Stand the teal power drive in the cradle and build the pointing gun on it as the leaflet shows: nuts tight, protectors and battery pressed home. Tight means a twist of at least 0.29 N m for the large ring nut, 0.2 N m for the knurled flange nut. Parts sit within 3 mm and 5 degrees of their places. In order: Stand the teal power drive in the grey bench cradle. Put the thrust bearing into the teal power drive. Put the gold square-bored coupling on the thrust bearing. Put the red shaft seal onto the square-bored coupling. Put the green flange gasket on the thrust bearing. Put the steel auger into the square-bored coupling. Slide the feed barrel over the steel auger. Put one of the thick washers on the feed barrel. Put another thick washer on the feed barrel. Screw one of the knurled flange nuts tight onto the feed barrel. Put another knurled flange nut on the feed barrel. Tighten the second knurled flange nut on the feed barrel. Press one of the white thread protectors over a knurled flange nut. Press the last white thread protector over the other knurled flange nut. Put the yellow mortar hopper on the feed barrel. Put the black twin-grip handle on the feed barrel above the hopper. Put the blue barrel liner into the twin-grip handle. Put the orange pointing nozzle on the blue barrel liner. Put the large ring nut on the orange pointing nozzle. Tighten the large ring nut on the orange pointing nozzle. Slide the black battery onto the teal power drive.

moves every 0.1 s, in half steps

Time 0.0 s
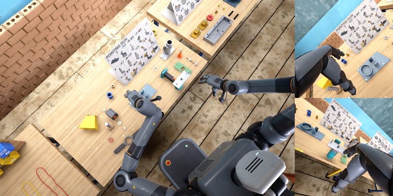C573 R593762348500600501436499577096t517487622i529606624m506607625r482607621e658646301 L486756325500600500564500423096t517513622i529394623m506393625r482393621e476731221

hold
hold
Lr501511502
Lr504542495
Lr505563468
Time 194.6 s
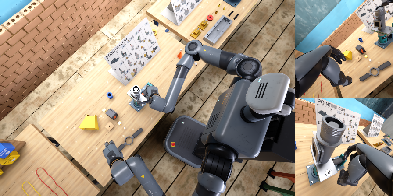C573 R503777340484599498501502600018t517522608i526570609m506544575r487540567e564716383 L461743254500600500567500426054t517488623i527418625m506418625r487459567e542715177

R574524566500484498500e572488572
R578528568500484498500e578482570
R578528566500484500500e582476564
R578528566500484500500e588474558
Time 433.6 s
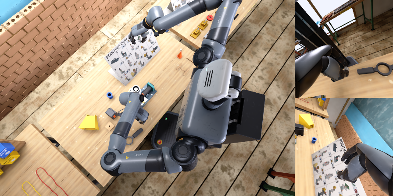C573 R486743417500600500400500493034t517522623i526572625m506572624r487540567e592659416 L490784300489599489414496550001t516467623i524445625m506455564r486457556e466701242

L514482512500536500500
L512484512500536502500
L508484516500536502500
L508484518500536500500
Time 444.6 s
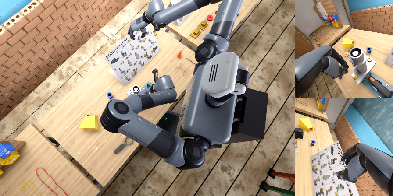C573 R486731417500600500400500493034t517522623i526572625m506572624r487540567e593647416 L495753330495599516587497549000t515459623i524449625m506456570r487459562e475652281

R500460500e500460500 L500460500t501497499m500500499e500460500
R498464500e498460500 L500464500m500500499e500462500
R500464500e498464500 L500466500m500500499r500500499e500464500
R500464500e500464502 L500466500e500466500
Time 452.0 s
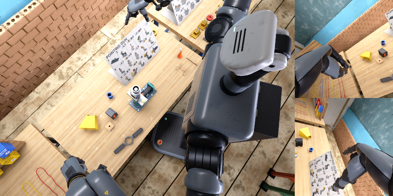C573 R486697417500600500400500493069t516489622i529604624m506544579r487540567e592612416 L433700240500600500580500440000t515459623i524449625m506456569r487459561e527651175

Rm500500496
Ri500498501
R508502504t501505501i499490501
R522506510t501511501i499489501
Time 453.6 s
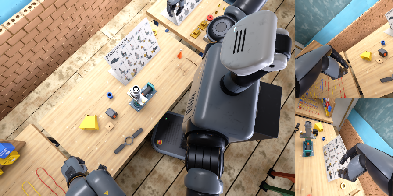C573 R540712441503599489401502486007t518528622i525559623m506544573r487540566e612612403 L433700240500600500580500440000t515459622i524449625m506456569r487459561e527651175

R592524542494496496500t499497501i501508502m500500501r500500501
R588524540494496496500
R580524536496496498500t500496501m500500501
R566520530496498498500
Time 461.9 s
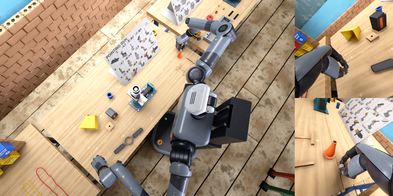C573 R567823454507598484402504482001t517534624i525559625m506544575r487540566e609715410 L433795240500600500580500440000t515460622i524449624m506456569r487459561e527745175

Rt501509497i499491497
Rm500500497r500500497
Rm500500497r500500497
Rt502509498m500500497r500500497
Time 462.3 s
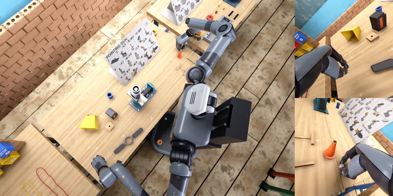C573 R567823454507598484402504482000t516535623i525558624m506544571r487540563e609715410 L433795240500600500580500440000t515460622i524449624m506456569r487459561e527745175

Rm500500497r500500497
R500498500
R500484498i499491497m500500497r500501497
R500468498
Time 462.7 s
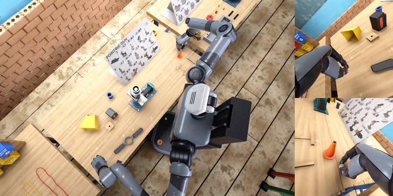C573 R567821454507598484402503481000t516535623i525558625m506544567r487541559e610715409 L433795240500600500580500440000t515460622i524449624m506456569r487459561e527745175

R492452490500498500500m500500497r500501498
R480442478500496500500
R462450458500492500500
R442460440498486500500m500501499r500501499
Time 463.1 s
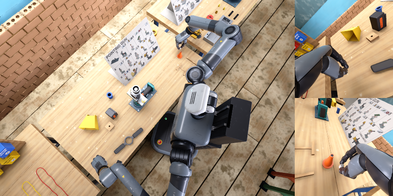C573 R563811449507599484402503478000t516535623i525558625m506544564r487542557e615710403 L433795240500600500580500440000t515460622i524449624m506456569r487459561e527745175

R432466430498482500500
R430468426498482498500
R428468424498484500500
R428468426500484500500
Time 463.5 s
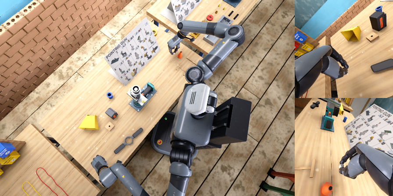C573 R547803433509598485406504466000t516535623i525558625m506545564r486542557e616707400 L433795240500600500580500440000t515460622i524449624m506456569r487459561e527745175

R430468426498482500500
R430468426498482500500
R430468426498484502500
R430466424498484502500
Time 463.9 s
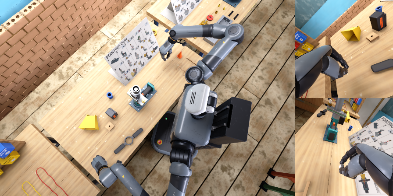C573 R532796417511598486411504454000t516535623i525558625m506545564r486542556e614705401 L433795240500600500580500440000t515460622i524449624m506456569r487459561e527745175

R428466424500482500500
R428468426500482500500
R430468426498484500500
R430468426498484502500t503509497
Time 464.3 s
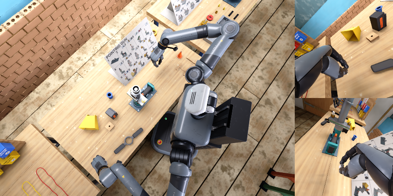C573 R517788400514598487418504443000t516535623i525558625m506545564r486542556e608706407 L433795240500600500580500440000t515460622i524449624m506456569r487459561e527745175

R430468426498484502500
R430468426498482500500
R428466424500482500500
R428466426500484502500
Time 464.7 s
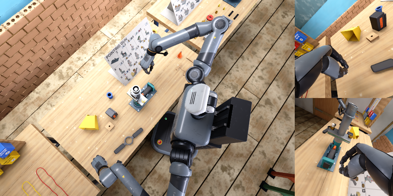C573 R501781383516598489427504432000t517535623i525558625m506545564r486542556e594708416 L433795240500600500580500440000t515460622i524449624m506456569r487459561e527745175

R430468426498484502500
R430468426498484500500
R430468426498484500500
R430468426500484502500
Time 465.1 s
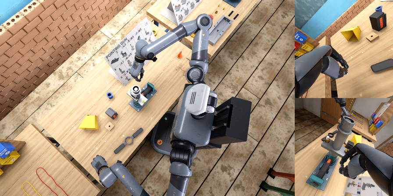C573 R486774366518598490436504423000t517535623i525558625m506545564r486542556e573713423 L433795240500600500580500440000t515460622i524449624m506456569r487459561e527745175

R434470430500484502500e400510504
R442474438498486500500e406504494
R456490452498488500500
R470510466500492502500
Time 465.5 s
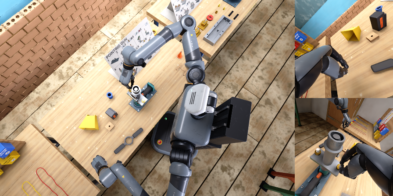C573 R473769353519598492445504417000t517535623i525558625m506545564r486542556e553715422 L433795239500600500580500440000t515460622i524449624m506456569r487459561e527745175

R484522482500496502500 Lt501497500
R494524494
R498516500
hold
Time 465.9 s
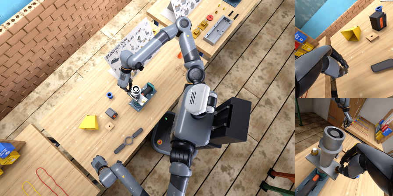C573 R471773350519598493447504416000t517535623i525558625m506545564r486542556e549717422 L433795240500600500580500440000t515459623i524449624m506456569r487459561e527745175

R502500500 Lt501498499
hold
hold
R500504502500500502500
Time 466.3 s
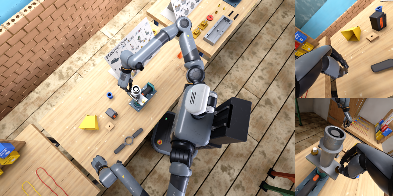C573 R471773350518598493446504416000t517535623i525558625m506545564r486542556e549717422 L433795240500600500580500440000t515459623i524449624m506456569r487459561e527745175

R502506502
R502508500
R502508500
R500508500
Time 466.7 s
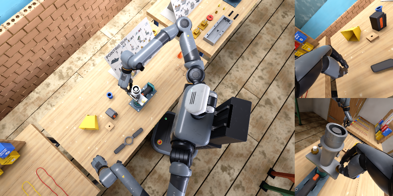C573 R471775350518598493446503416000t517535623i525558625m506545564r486542556e549717422 L433795240500600500580500440000t515459623i524449624m506456569r487459561e527745175

R500508500
R500510500
R500508500
R500504500
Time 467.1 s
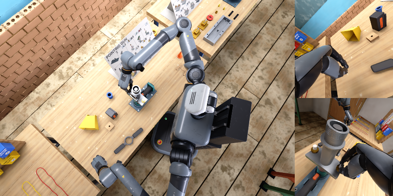C573 R471777350518598493446503416000t517535623i525558625m506545564r486542556e549718422 L433795240500600500580500440000t515459623i524449624m506456569r487459561e527745175

hold
hold
Rt502504499i500495498
Rt500501500i500500501
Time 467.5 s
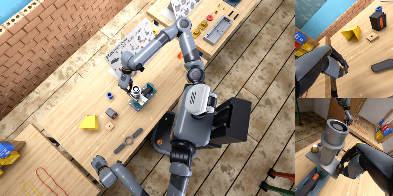C573 R471777350518598493446503416000t517535623i525558625m506545564r486542556e549718422 L433795240500600500580500440000t515459623i524449624m506456569r487459561e527745175

Rt500499500i500501500
Rt500499500i500502500
Rt500498499i500502499
Rt500497500i500503500
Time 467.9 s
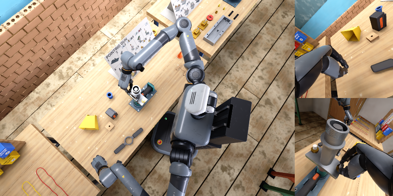C573 R471777350518598493446503416003t517533623i525561625m506545564r486542556e549718422 L433795240500600500580500440000t515459623i524449624m506456569r487459561e527745175

hold
Rm500499503r500499503
R500496500t500498500i500501500m500499507r500498506
R500488500m500499507r500498506
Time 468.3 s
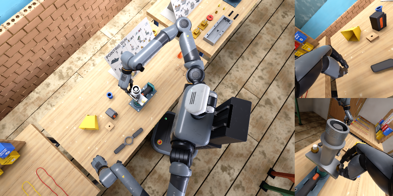C573 R471777350518598493447503416007t516531623i525563625m506544567r487541559e549718422 L433795240500600500580500440000t515459623i524449624m506456569r487459561e527745175

R500482500502500502500t500504500i499495500m500500508r500499507
R500480498t500504500
R500486498i499495500
R500494500t500503501i499494500
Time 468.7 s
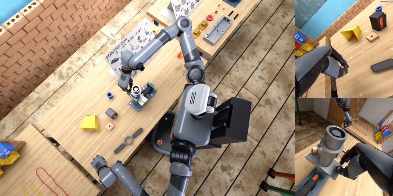C573 R471773350517598494447504416001t517534623i525558625m506544575r487540566e549717422 L433795239500600500580500440000t515459623i524449624m506456569r487459561e527745175

Rt500503501i499494500
Rt500504500i499494499
Rt500506499i499495499
Rt500506500
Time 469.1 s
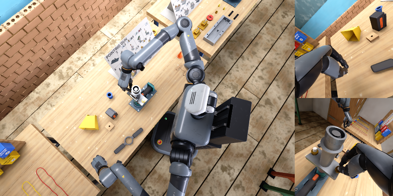C573 R471773350517598493446504416000t517538624i524552625m506544575r487540566e550717422 L433795240500600500580500440000t515459623i524449624m506456569r487459561e527745175

Ri500499500
R500502500t501503499i500496499
R500504500t501504498i500495498m500500498r500500498
R500508500m500500497
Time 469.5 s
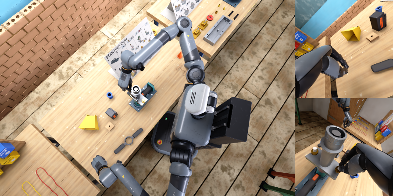C573 R471774350517598493446504416000t516540624i524551625m506544574r487540566e550717422 L433795240500600500580500440000t515459623i524449624m506456569r487459561e527745175

R500510500t501509497i499491497m500500497r500500497
R500512500t502514495i499487494m500500497r500500497
R500516500m500500497r500500497
R500520502500500500500i499487494m500500497r500500497
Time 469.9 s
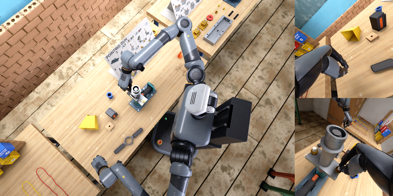C573 R471774350516598493446503416000t516540623i524549624m506544570r487540562e549717422 L433795239500600500580500440000t515459623i524449624m506456569r487459561e527745175

R500524502m500500497r500500497
R498502502m500500497
R502500500m500500497r500501497
R500504500m500500497
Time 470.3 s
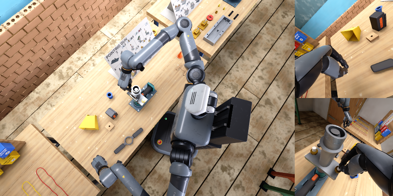C573 R471774350516598493446503416000t515541623i524549624m506544566r487541559e549717422 L433795239500600500580500440000t515459623i524449624m506456569r487459561e527745175

hold
Rm500501498r500501499
hold
Rr500501499
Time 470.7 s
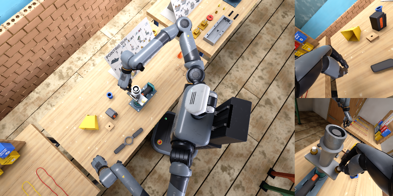C573 R471774350516598493446503416000t515541623i524549624m506545564r487542557e549717422 L433795239500600500580500440000t515459623i524449624m506456569r487459561e527745175

hold
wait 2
Lt500507502i501494502m500501506
Lt499523503i502474504m500495528r500500501
Lt500543501i504455501m500472548r500501503
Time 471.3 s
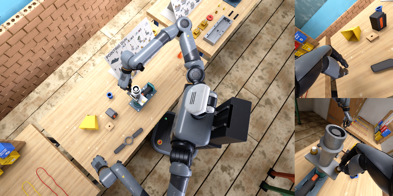C573 R471774350516598493446503416000t515541623i524549624m506545564r486542556e549717422 L433795239500600500580500440001t515467624i525440627m506458579r487459561e527745175

Lt501545498i504457498m500447547r500501505
Lt502533496m500444525
Li502485496
Rt503512496i499488495 Lm500483499r500500501
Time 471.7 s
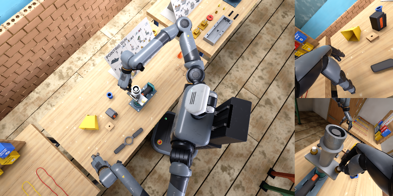C573 R471774350516598493446503416000t515541623i524549624m506545564r486542556e549717422 L433795239500600500580500440096t516512622i529397624m506399625r487460566e527745175

Li500496499
R502500500 L498500504
R502486500t503510496i499491496 L492496518498496502500i500501500
R502470504502500500500t503507498i500495498m500500501r500500501 L484492536496490504500t500499500
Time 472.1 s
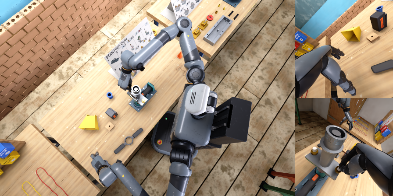C573 R471773350516598493446503416000t514541623i524548624m506545564r486542556e550717422 L432795241500600499581500441096t517514622i529394623m506393625r487460567e526745176

R504458516502506502500t503510497i499492496m500500502r500500502 L474490560494486504500
R508452526500510502500t504513496i499488495m500500501r500500501 L468488574490482506500e424502526
R512460544500516502500m500500499 L464484578490478508500e420542536
R514472558502524504500r500500499 L464484584492478508500
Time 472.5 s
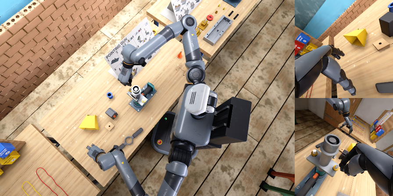C573 R472764356514599493440503420000t515542623i524549624m506545565r487542558e557714423 L426792255497600492588499453096t517513622i529394623m506393625r487460567e511746181

R518476568504528504500t503506498i500495498m500499500r500500499 L460484590490478506500
R520474578504532504500t503503500i500499500m500499504r500499503 L458482596488478506500
R522474584504534504500t502501500i500501500m500499506r500498505 L456480602486476506500
R522472586504534504500t502501500i500502501m500500507r500498506 L456482602486476506500
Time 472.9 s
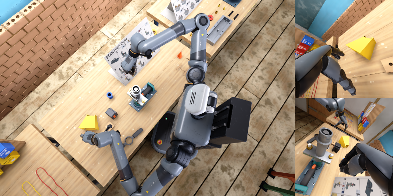C573 R476758372509599493423502437000t515539624i524549624m506544568r487541560e574710422 L416789275496598483595499469096t517513622i529394623m506393625r487460567e488758199

R522472586504534504500i500502501m500500505r500499505 L456482600486476506500
R522472584504534504500m500500504r500500504 L456482600486476504500
R522472584506534504500t501503499i500499500 L458484596488476504500
R522472584506534502500t501504499i500497499m500500501r500500501 L462486586488478504500
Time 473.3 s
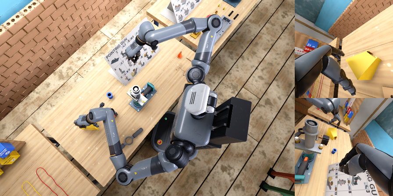C573 R481752392503600494409501459000t515540624i524551625m506544573r487540565e589708418 L406785296497596472599499488096t517512622i529394623m506393625r487460567e472759227

R522472582506534502500m500500499r500500499 L470500566490484502500
R520472580506532502500t501503499i500499499 L480522544494490502500
R518474572506530502500e528502488 L488536522498494502500
R516478560506526500500m500500501 L494536506500498500500
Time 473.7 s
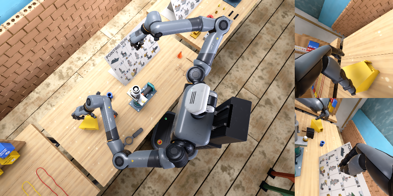C573 R485746409501600497402500483000t515540624i524549624m506544573r487540564e597707414 L401787307499594466600500497096t517512622i529394623m506393625r487460567e468758243

R512484544506518500500t501502499i500501500r500500501 L498524500
R508490530504512500500i500502500
R504494516
R502498506500502500500i500501500
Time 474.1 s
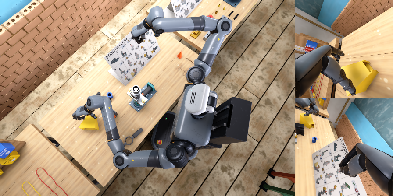C573 R487743417500600500400500493000t515539623i524548624m506544574r487540565e599707413 L401790307499594466600500497096t517512622i529394623m506393625r487460567e469759243

Rt501504499
hold
Rt501503499i500502500
hold
hold
hold
hold
Rm500500499
hold
hold
Rr500500499
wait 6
